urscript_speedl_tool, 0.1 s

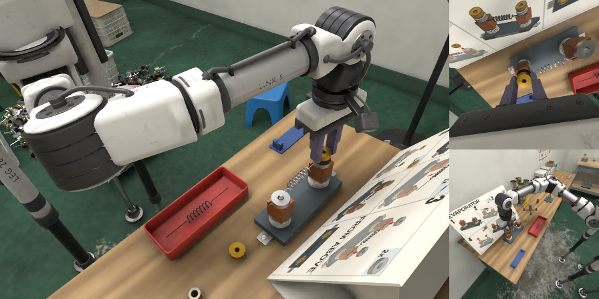R 144 422 406, 1 100 0, -86 1 -51, 27. Camera 527, -7 70 71, 99 10 0

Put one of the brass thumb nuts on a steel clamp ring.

speedl(in_tool([0.002, -0.004, 0.000, 0.02, -0.03, 2.04]), a=5)
rq_move(214)
